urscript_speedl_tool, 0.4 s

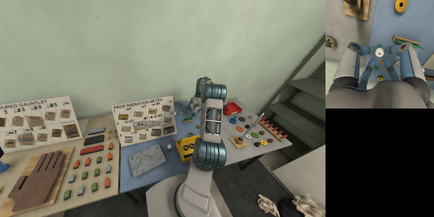R 280 658 689, 0 100 0, -96 0 27, 40, tips 0 -29 158, 30 0 157, 0 30 157, -30 0 157. Base. Camera 726, 0 68 74, 100 0 0

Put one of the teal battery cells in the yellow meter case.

speedl(in_tool([0.002, 0.001, 0.051, 0.00, 0.00, 0.00]), a=5)
rq_move(191)
set_thumb([0.000, 0.000, 0.000])
set_index([0.000, 0.000, 0.000])
set_middle([0.000, 0.000, 0.000])
set_ring([0.000, 0.000, 0.000])
set_base([0.000, 0.000, 0.000])
